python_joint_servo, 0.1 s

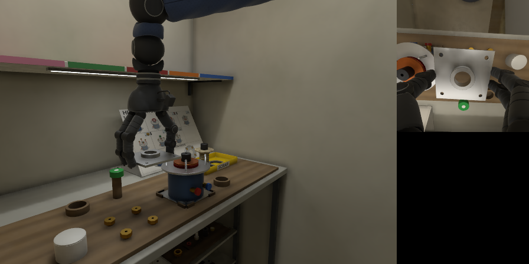R joints 107 18 -115 85 -72 17 66, 861 -50 182, 0 0 -100, 0 100 0, 110, tips 0 -67 177, 15 65 178, -15 65 178. Torso joints 724. Base. Camera 369 310 344, 66 -73 -17, -74 -67 1
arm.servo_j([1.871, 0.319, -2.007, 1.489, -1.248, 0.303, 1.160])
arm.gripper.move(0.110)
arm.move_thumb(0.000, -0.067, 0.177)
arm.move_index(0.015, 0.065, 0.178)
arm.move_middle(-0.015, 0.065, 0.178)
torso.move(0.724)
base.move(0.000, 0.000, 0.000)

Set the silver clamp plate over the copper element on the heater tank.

arm.servo_j([1.886, 0.387, -2.030, 1.504, -1.250, 0.306, 1.103])
arm.gripper.move(0.095)
arm.move_thumb(0.000, -0.045, 0.177)
arm.move_index(0.015, 0.047, 0.179)
arm.move_middle(-0.015, 0.046, 0.178)
